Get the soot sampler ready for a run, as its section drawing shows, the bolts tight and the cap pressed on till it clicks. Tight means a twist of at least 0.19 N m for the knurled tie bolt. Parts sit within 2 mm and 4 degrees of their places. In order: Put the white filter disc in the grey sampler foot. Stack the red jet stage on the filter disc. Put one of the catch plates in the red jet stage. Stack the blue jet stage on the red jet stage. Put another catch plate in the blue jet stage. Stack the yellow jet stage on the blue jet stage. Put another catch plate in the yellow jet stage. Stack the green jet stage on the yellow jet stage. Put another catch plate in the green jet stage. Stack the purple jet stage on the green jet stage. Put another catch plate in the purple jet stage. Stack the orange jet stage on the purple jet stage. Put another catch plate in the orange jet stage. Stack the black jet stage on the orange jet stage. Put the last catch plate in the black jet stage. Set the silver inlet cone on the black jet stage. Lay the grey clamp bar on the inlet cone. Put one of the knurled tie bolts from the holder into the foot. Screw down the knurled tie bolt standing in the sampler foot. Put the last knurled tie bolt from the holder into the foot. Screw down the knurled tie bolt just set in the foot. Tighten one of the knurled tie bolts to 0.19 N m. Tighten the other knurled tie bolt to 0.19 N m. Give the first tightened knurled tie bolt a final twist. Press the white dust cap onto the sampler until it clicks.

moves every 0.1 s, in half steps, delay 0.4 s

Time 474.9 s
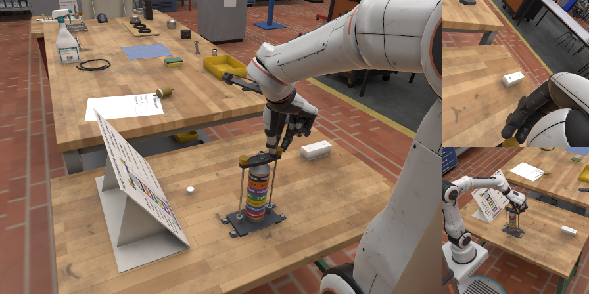C533 R539618436499600501561500580013t522548677i534580677m509586678r485560579l469560572e556516315

R508498498499540498500
R508498498497538499500
R508498498497540499500
R507498496497540499500
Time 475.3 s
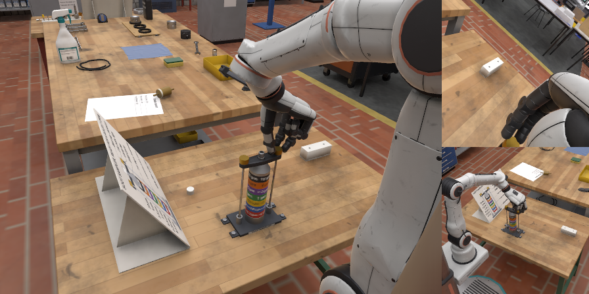C533 R539618437499600500581500559013t522548677i534580677m509586679r485561579l469560572e553516323

R507498496497540499500
R507498496497538499500
R507498496497538499500
R507498496497538499500
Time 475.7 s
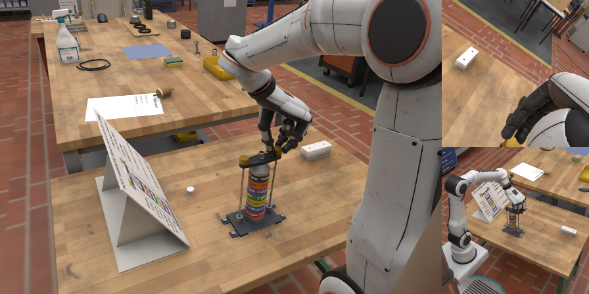C533 R539618437499600501594501533013t521548677i534579677m509586679r485561579l469560572e549517331

R507498496497540499500
R506498494497540499500i498492497
R504498495497540499500
R504498495497540499500
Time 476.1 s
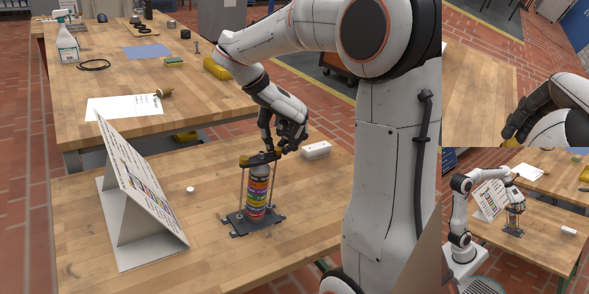C533 R540618438499600501600501504013t521548677i534579677m509586679r485561579l469560572e546519339

R504498495497540499500
R504498495498540501500
R504498495498540501500
R504498495498540501500
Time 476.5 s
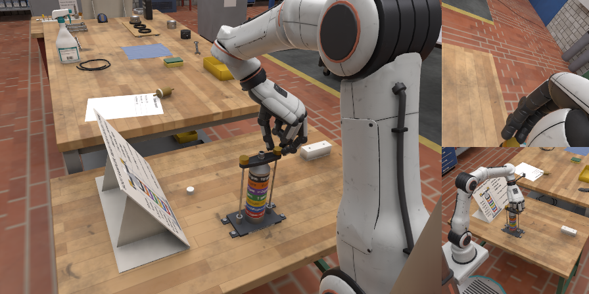C533 R540618438500600501597500475013t521548677i534579677m509586679r485561579l469560572e543522348

R504498495498538501500
R503500494498538501500
R503498494498538501500
R502498495498540501500
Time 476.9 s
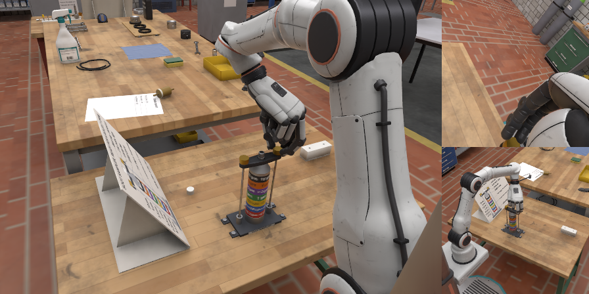C533 R541618438500600501585500448013t520548677i534579677m509586679r485561579l469560572e542526355

R502498495498540501500
R502498495498540501500t502526491i498493498
R502498495498538501500
R502498495498540501500
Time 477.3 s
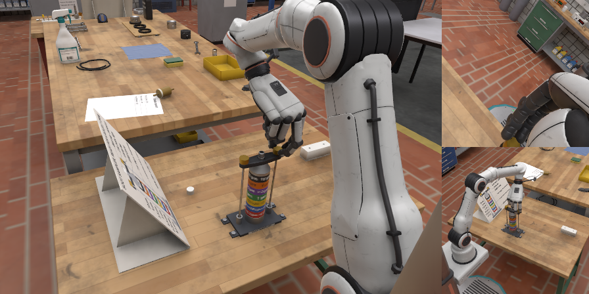C533 R542618438500600501567500426013t520547677i534578677m509586679r485561579l469560572e543529361

R502498495499540503500
R500498496501538502500
R500498496501538502500
R500498496499540503500
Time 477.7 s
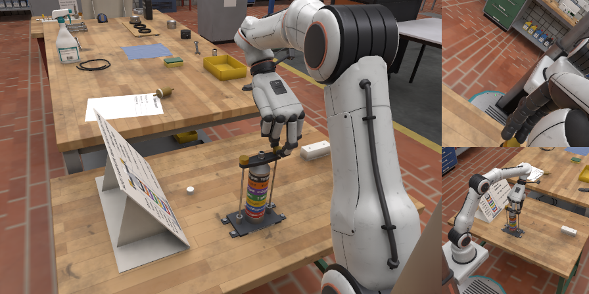C533 R543618438500600500542500409013t520548677i534578677m509587679r485561579l469560572e545532366

R500498496499540503500
R501498497498536501500
R501498497501530502500
R499498498501520502500t504526491i498493497m500485493
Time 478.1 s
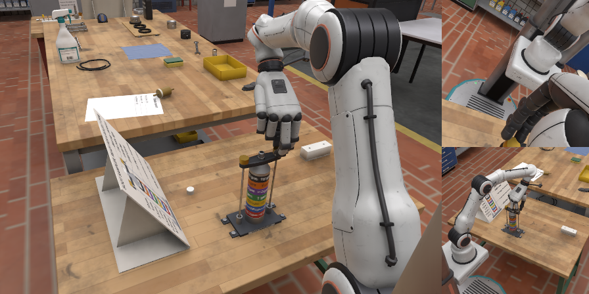C533 R543618437500600501514501401013t520548677i534578678m509587679r485561579l469560572e547533368

hold
R499498498t503521493i498495498m499486494
Rt502520494m499487494
Rt503523493i498493498m499485494
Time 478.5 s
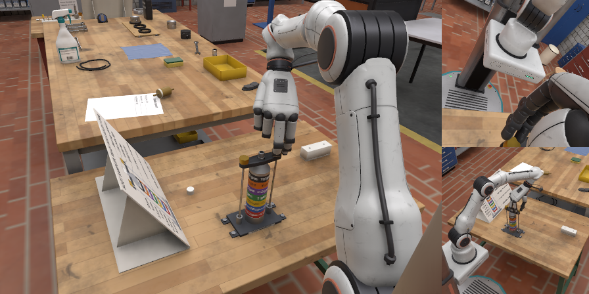C533 R544618437500600500487500401013t520548676i534579678m509587679r485561579l469560572e551533369

R499498498500502500500t502515495i499495498m500490496
Rt500504499i500499499m500498499
Rt500499500i500501500m500501500
Rt500498500i500501500m500501500
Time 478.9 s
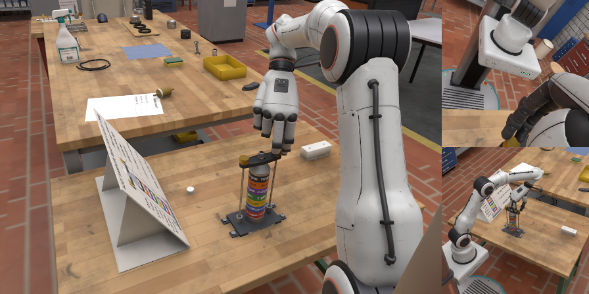C533 R544618437500600500484500401014t520548676i533579678m509587679r485561579l469560572e551533369

Rt500498500i500502500m500502500
Rt500498500i500503500m500502500
Rt500494500i500510500m500506499r500499502l500499502
Rt500494500i500513500r501495505l501497507
Rt501496500m500502499r500499507l501498505
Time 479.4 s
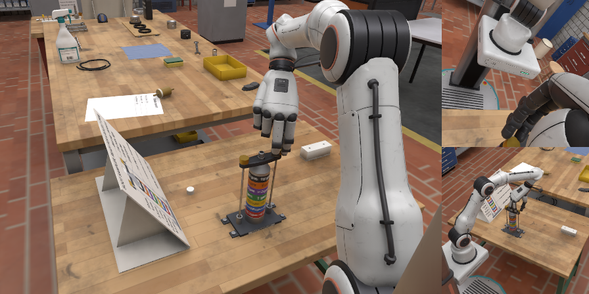C533 R544618437500600500483500401017t521546677i534581678m509589679r485561579l469560572e551534369

Ri500504500r500499505l501498507
Ri500499500r500499503l500500504
Rm500499500r500501505l500500502
Rr500501505l500500502
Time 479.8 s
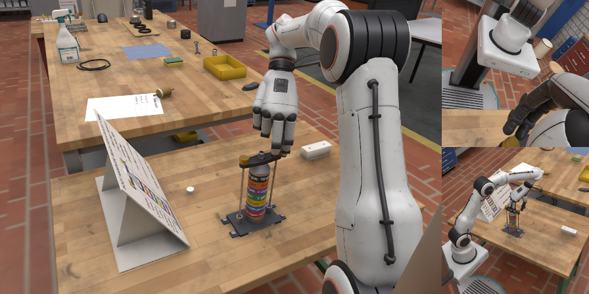C533 R543618437500600500483500401029t520541677i534590678m509594678r486559582l469558575e551534369

Rr500501504
Rr500499502l501500502
R501498497500496500500r500499502l501499502
R501498497500490500500
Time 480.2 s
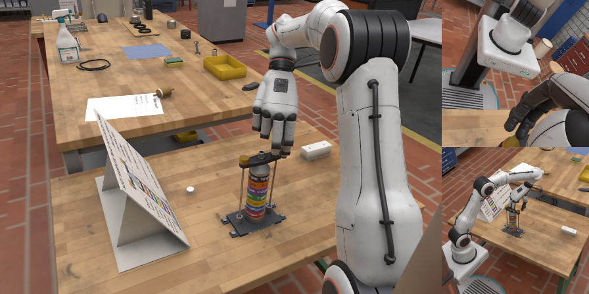C533 R543618437500600500483500401032t521540677i534593678m509594678r486557588l469557581e551533369

R501496497500482500500r500499501
R500494500500472500500
R500494500500464500500
R499494498500462500500
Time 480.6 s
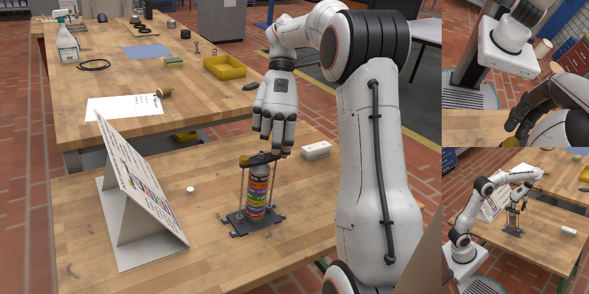C533 R544618437500600500484500401032t521540677i534593678m509593678r486558593l469557583e551533369

R501494497500460500500
R499494498502462499500
R500494500501462497500
R499494498499462498500
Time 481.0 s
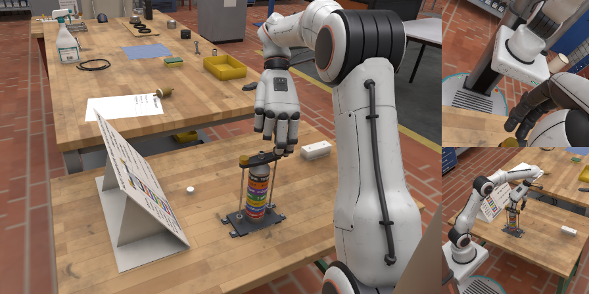C533 R543617437499600500503500400032t521540677i534593678m509593678r486557594l470556584e549533369

R499494498499460498500
R501494497500462500500
R501494497500462500500
R502496499502462499500
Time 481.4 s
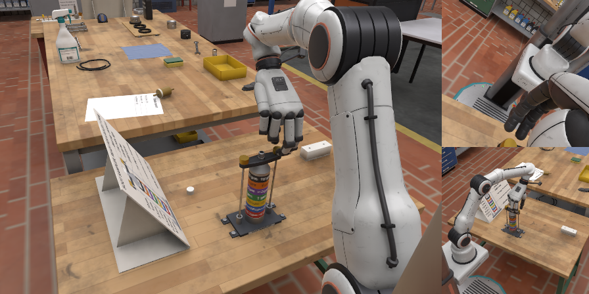C533 R543616438499600500533501405032t521540677i534593678m509593678r486557594l470556584e546532366

R499498498501462497500
R499498498499462498500
R499498498500462500500
R501498497500462500500
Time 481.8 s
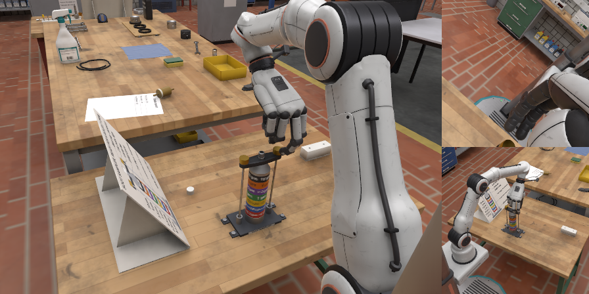C533 R542615438499600500559500419032t521540677i534593678m509593678r486557594l470556584e544530362

R501498497502462499500
R500498500502462499500
R501496497502462499500
R501496497500462500500
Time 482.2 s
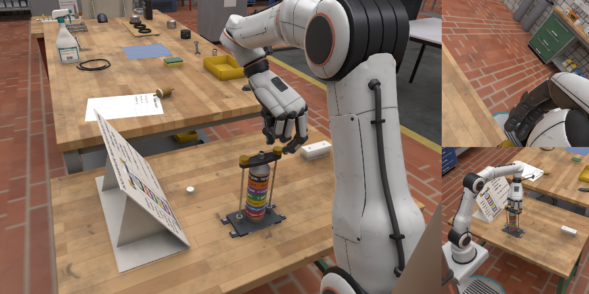C533 R541615438499600499580500440032t521540677i534593678m509593678r486557594l470556584e543527357

R501496497500462500500
R501498497502462499500
R501498497503462501500
R499498498501462502500
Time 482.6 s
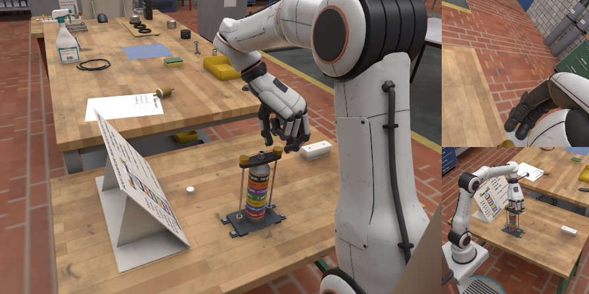C533 R541615438500600499594500466032t521540677i534593678m509593678r486557594l470556584e543523350

R499498498500462500500
R501498497502462499500
R501498497502462499500
R501498497501462502500
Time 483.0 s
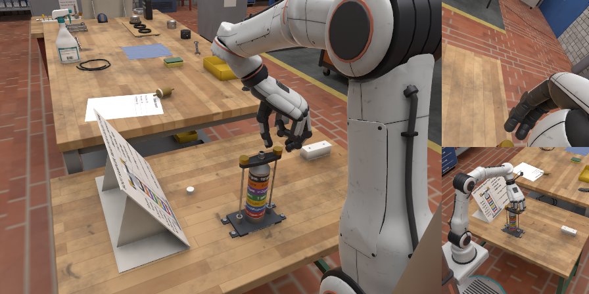C533 R540615437500600499600500494032t521540677i534593678m509593678r486557594l470556584e545520342

R501498497501462502500
R501496497503464501500
R501496497502462499500
R502498499500462500500
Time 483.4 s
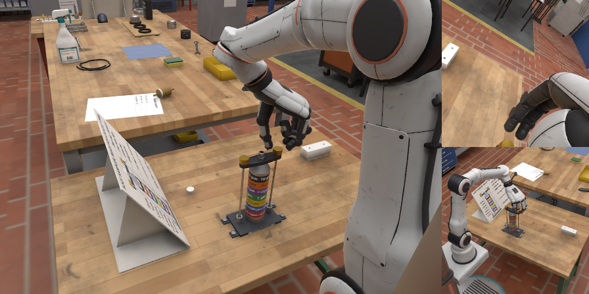C533 R540615437500600499597500524032t521540677i534593678m509593678r486557594l470556584e548518334

R502498499501462502500
R501498497503462501500
R503496496503464501500
R503498496501462502500
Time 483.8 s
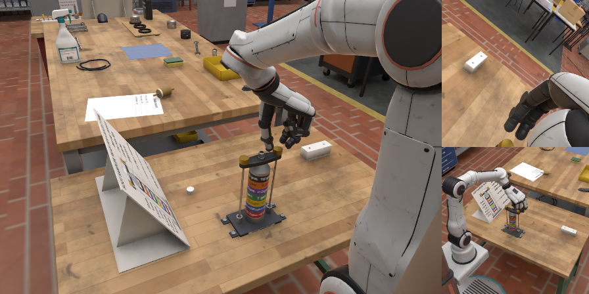C533 R539615436501600499586500551032t521540677i534593678m509593678r486557594l470556584e552516325

R502498499501462502500
R502498499503462501500
R501498497502462499500
R501498497500462500500
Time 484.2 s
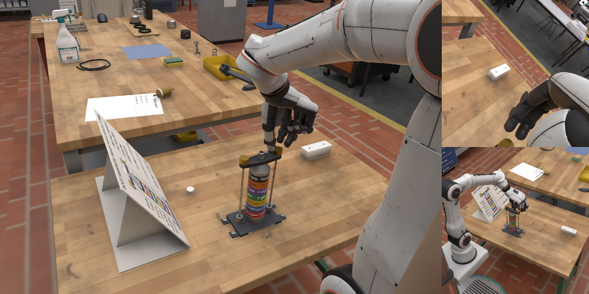C533 R539615436501600499568500573032t521540677i534593678m509593678r486557594l470556584e555516317

R502498499501462502500
R502498499501462502500
R501498497501464502500
R502498499501464502500
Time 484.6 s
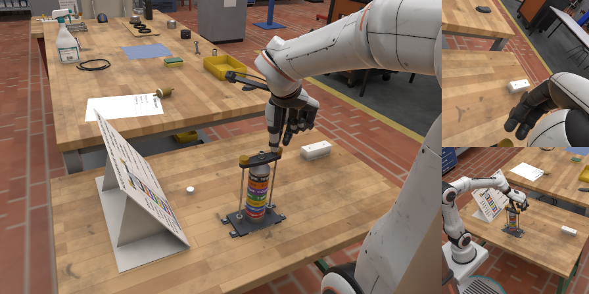C533 R539615435501600499543500590032t521540677i534593678m509593678r486557594l470556584e557516310

R504498498501462502500
R504498498499462503500
R502500499499464503500
R502500499501464502500
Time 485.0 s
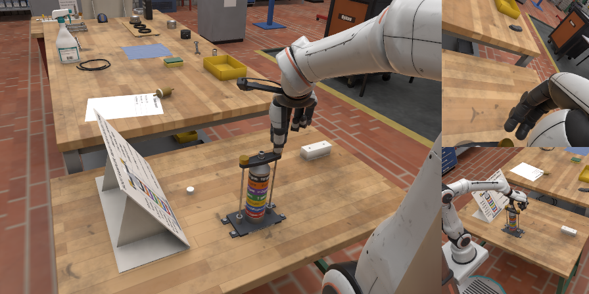C533 R539615435501600500516500599032t521540677i534593678m509593678r486557594l470556584e557516306

R501500497501462502500
R501498497499462503500
R500498500499462503500
R500500500499460503500
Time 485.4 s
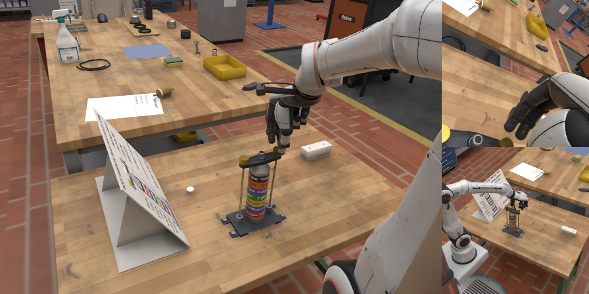C533 R540615434501600500487500599032t521540677i534593678m509593678r486557594l470556584e556516306

R501500497499462503500
R502500499498462501500
R500500500498462501500
R500500500496460502500
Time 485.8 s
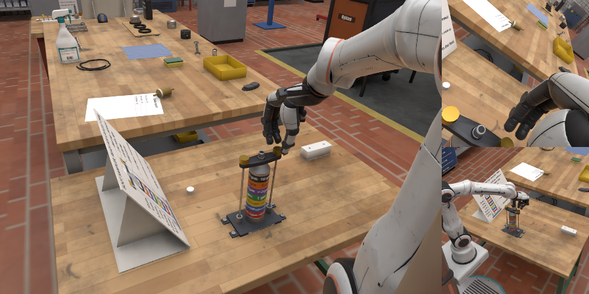C533 R541615434501600501459500591032t521540677i534593678m509593678r486557594l470556584e555516310

R501498497497462504500
R501500497499462503500
R502500499498462501500
R500502500497462499500
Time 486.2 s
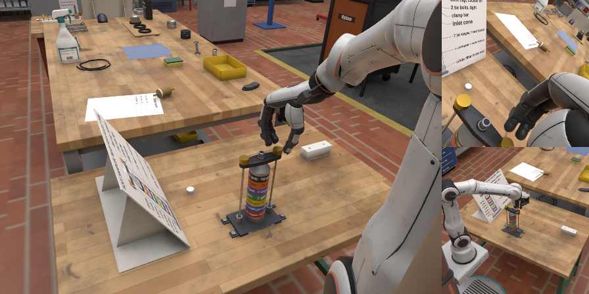C533 R541615433502600501434500575032t521540677i534593678m509593678r486557594l470556584e556516317

R500504500498462501500
R501504497498462501500
R504504498498462501500
R502504499497462499500
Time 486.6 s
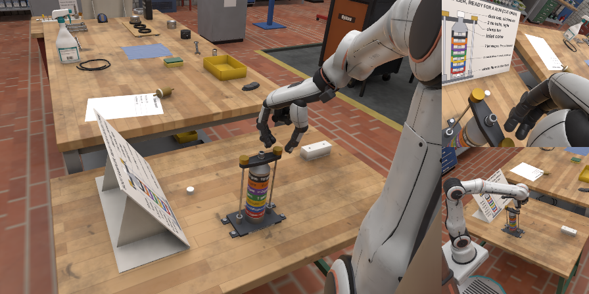C533 R542615433501600501415500553032t521540677i534593678m509593678r486557594l470556584e557516325

R502506499496462500500
R502506499496462500500
R502506499497462499500
R499506498498460501500
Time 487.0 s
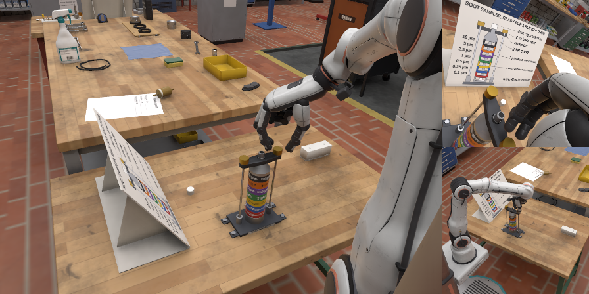C533 R542616433500600502404500527032t521540677i534593678m509593678r486557594l470556584e559518334

R499504498498464501500
R500504500497470499500
R500502500497480499500
R501502497497490499500
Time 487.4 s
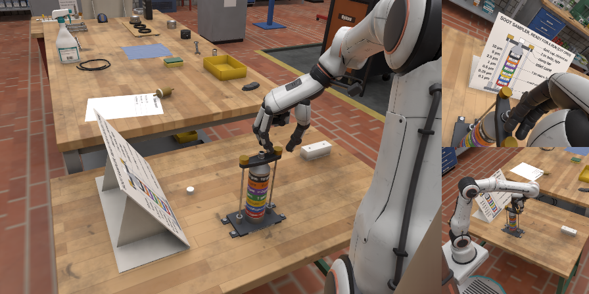C533 R543617434500600501400500497032t521540677i534593678m509593678r486557594l470556584e560520344

hold
hold
hold
Rt500504500i500498500m500496500
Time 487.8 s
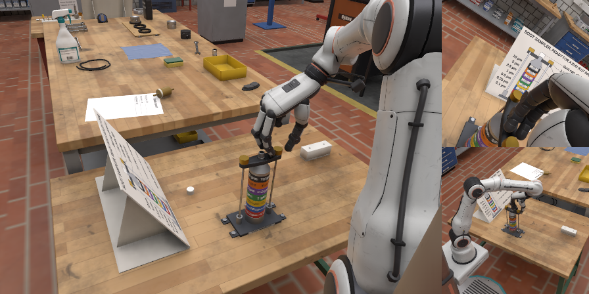C533 R543618434500600501403500475032t521540677i534593678m509593678r486557594l470556584e560523351

Rt500505500i500496500m500495500
Rt500505500m500495500
Rt500505500i500496500m500495500
Rt500504500i500496501m500499500
Rt500504500
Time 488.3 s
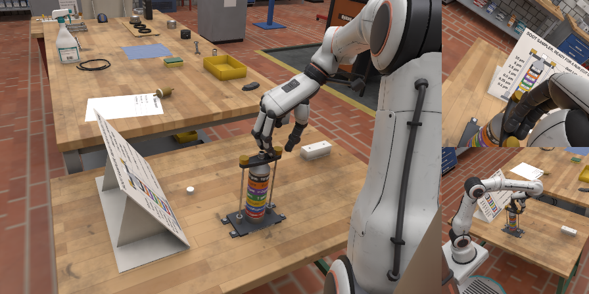C533 R543618434500600500403500474031t521540677i534593678m509593678r486557594l470556584e560523351

Rt500499500i500495500
Ri500493499
Ri500493499
Rt500502500i499499500
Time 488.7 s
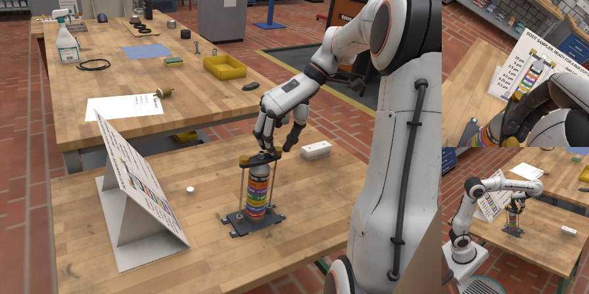C533 R543618434500600500403500474020t521546677i534588678m509588679r486557594l470556584e560523351

Rt501511498i498497499m500495498r500500498l501500499
R502498499502502499500t501516496i498495498m500492497r500500496l501501496
R500498500502508499500t501517495i499492497m500491497r500500496
R499498498500518500500t501516494m499491496r500500496l501501496
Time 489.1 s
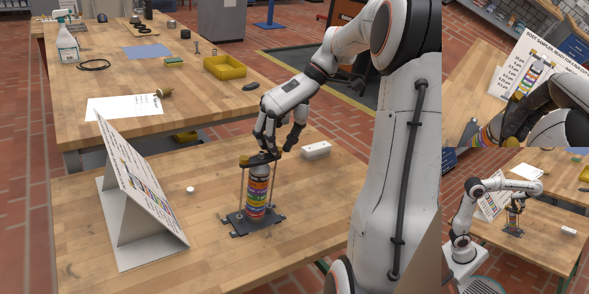C533 R543618434500600500403500474019t521545677i535581678m509589678r486557594l470556584e560523351

R499498498500528500500t501517494i498491497m499490496r500500496l501501497
R499498498501536502500t501516495i498493497m499491496r500500496l500501497
R500496500503538501500t501519494i498492497m500490496r500501496l500500497
R500496500502538499500t502521493i498491496m500489496r500501496l500501497
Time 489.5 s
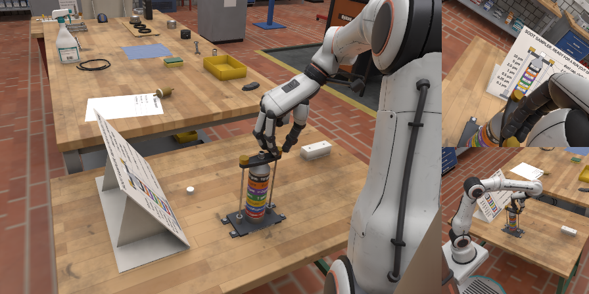C533 R543618434500600500402501478015t521548677i534581678m509588678r486557590l470557580e560523350

R500496500502540499500t502523492i498489496m499488495r500501496l500501497
R500496500503540501500m499488495r499501496l500501497
R500496500503538501500r499501497l500501497
R500496500503538501500r499502498l500501498
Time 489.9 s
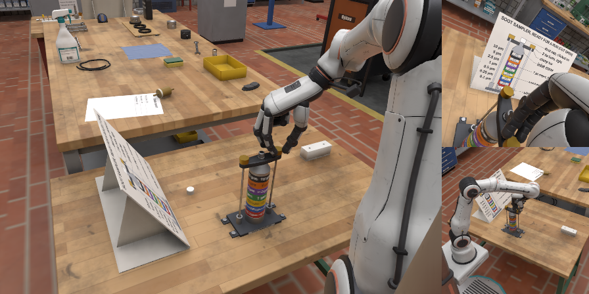C533 R543618434500600500400500504014t522548676i534581678m509588678r486557585l470557577e560520344

R501496502502538499500
R501496502502538499500
R501496502502538499500r500502499
R503496501502538499500
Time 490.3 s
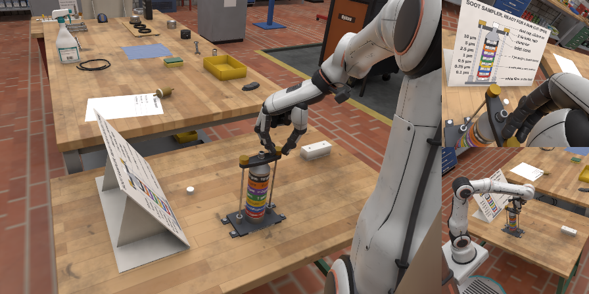C533 R542618433500600499406500533014t522549676i534581677m509587678r486558580l469559573e559518335

R503496501504538498500
R503496501504538498500
R503496501502538499500
R503496501502538499500
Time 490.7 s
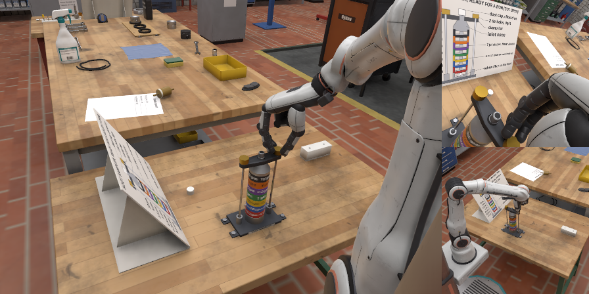C533 R541618433500600499419501559014t522549676i534581677m509587678r486560580l469560572e557516326

R503496501502540499500
R504496503502538499500
R504496503501538497500t500522492
R504498500501538497500
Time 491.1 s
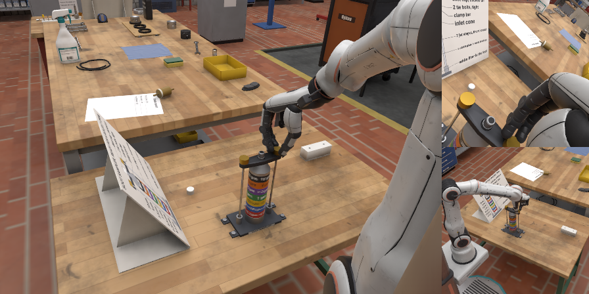C533 R540618433499600499440500580014t522549676i534581677m509587678r486561579l469560572e556516318

R504498500503538496500
R505498502501536497500
R505498502501534497500
R505498502501534497500
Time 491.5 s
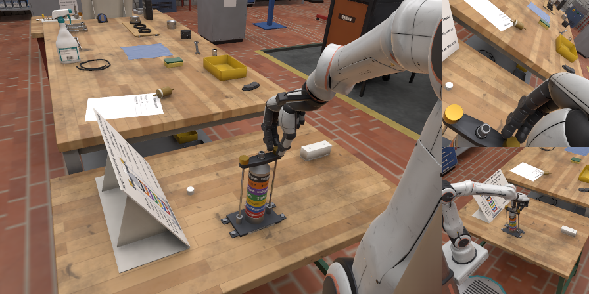C533 R540618433499600499466501594013t522549676i534581677m509587678r486561579l469560572e555516311

R505498502501536497500
R505498502498536496500
R505498502498536496500
R505498502501536497500
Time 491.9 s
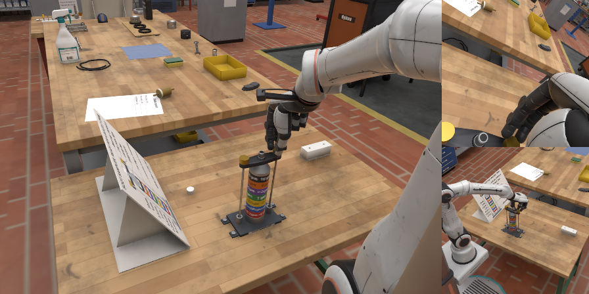C533 R539618434499600500493500600013t522549676i534581677m509587678r486561579l469560572e556516307

R507498501501538497500
R507498501498540496500t499522492
R507498501498540496500
R507498501499538498500
